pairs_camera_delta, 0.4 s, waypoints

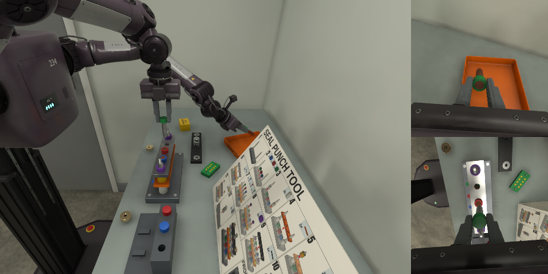R -134 -60 656, -4 85 53, 100 1 5, 24. L 178 -39 951, 75 36 56, 34 51 -79, 24. Base. Camera 1401, 3 -85 -53

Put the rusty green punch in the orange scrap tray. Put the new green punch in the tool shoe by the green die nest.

R: position x=-6 y=+10 z=+59 rotation rx=+0.4 ry=+0.0 rz=-0.1 grip=-24 | L: position x=+0 y=-1 z=+0 rotation rx=+0.1 ry=+0.1 rz=-0.1 grip=-24 | base forward=+0 left=+0 turn_left=+0.0
